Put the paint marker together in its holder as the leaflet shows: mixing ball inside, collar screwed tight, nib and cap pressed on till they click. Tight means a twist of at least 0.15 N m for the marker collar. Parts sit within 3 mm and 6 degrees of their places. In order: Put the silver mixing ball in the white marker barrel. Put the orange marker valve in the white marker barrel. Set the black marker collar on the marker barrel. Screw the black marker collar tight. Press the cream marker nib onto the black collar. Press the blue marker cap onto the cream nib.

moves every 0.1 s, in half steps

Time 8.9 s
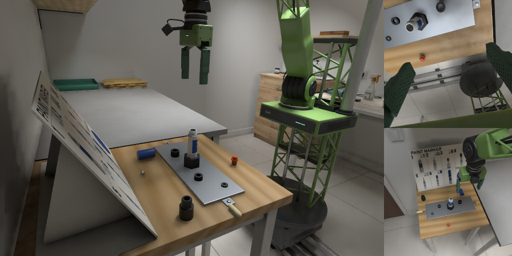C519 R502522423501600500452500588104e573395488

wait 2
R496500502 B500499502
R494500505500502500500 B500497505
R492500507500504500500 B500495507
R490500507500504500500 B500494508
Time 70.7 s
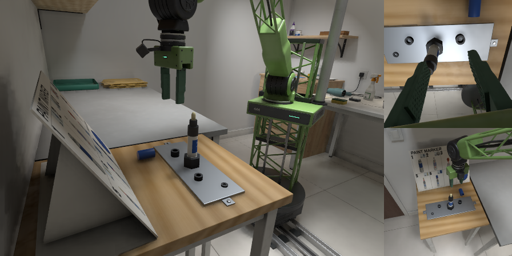C519 R487536404501600500429500570054e550419483

R456514512500428500500
R461518512498428501500
R462520511498428501500
R464524510500428500500
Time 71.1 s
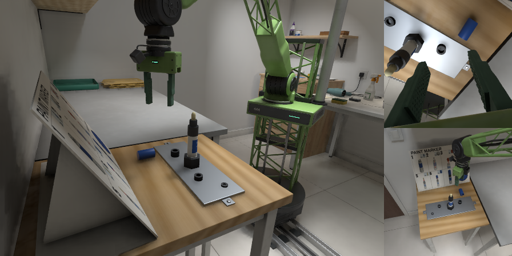C519 R477540407501600500402501522054e544422484

R466532509500428500500
R468536510501428502500
R470534508501428502500
R475538505500428500500
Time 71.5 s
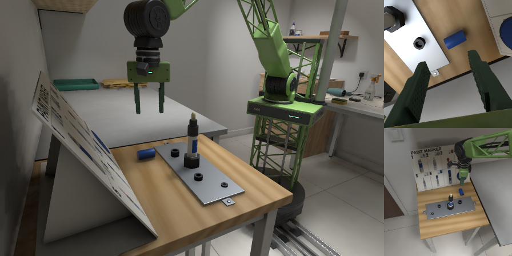C519 R470547408500600501406501466054e538427482

R478542506498426501500
R481540504498426501500
R486542504500428500500
R488546503500428500500
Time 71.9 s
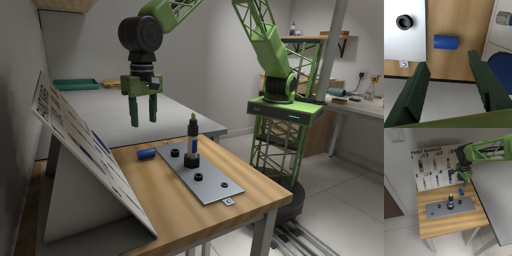C519 R466557409500600501439500421054e534433481

R489542502500428500500
R493540500500428500500
R495540499498428501500
R496534500498428501500
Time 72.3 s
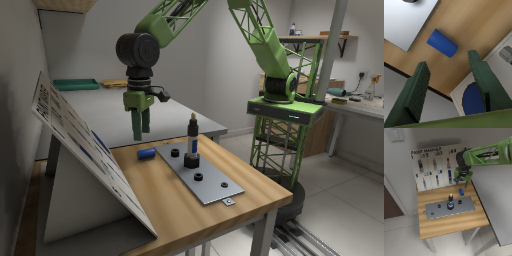C519 R464566409500600500491500400054e530438478

R498528501500428500500
R500526500500428500500
R500518500500432500500
R500508500500458500500
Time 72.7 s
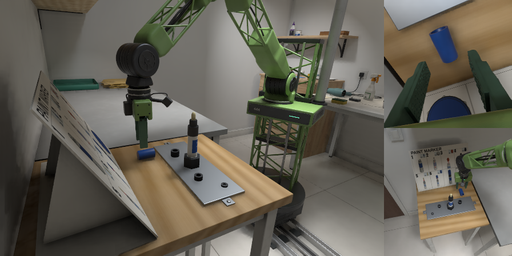C519 R464571409500600500539500408054e529441477

R500504500
hold
hold
R504522502498500501496
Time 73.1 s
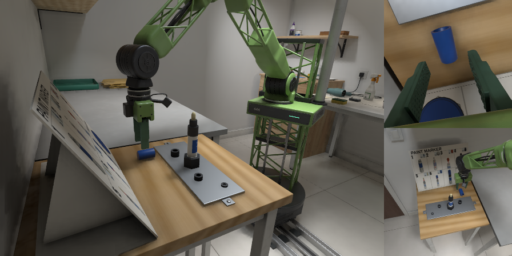C519 R464572409500600500549500413054e529441477

R508544505498500501485
R505554504
R502548503
R500532500
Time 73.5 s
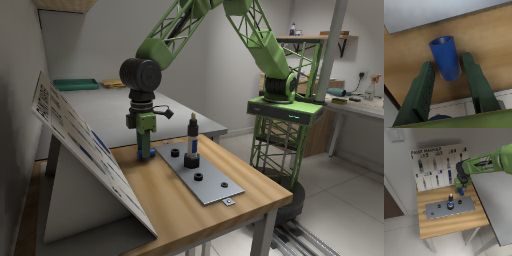C519 R465581409499600499549499413039e527445475

R500510500
R500498500
R500498500501502502481
hold
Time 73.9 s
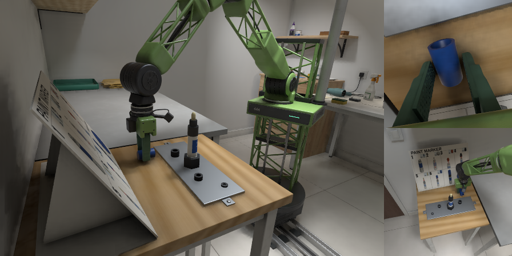C519 R465584410499600499549500413039e527446474

R500500500500500500500
hold
R500500500
hold
hold
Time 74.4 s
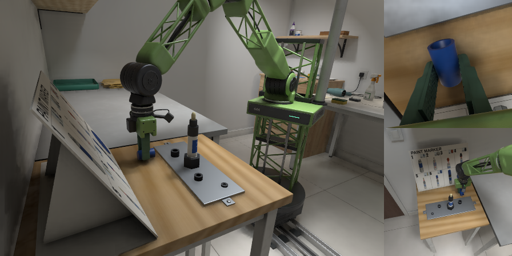C519 R465584409499600499549500413029e527446474

R503474501507508503500
R507448500513518506500
R522428501521528511500
R534426498527534519500
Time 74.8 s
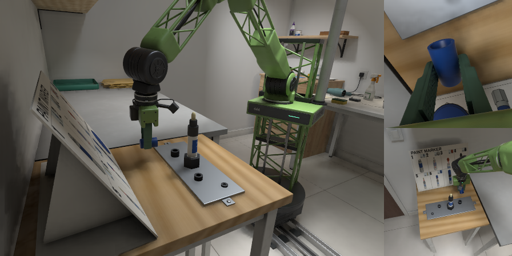C519 R467574410495600509537510407029e532441474

R544420495530538527500
R546422496530538531500
R546426496529538536500
R547426493527538545500
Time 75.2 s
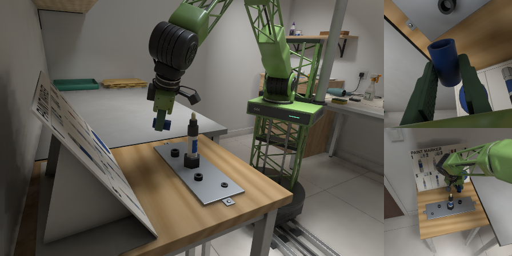C519 R478555409476590536499537407029e547435468

R550426491524538551500
R552428490519536556500
R554428489516532562500
R555428486512530567500
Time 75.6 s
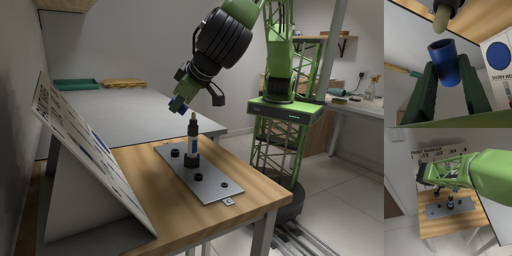C519 R489538407453568555458538418029e562433460

R550438486508526572500
R541454490507522575500
R526480494505518574500
R514504496504514570500
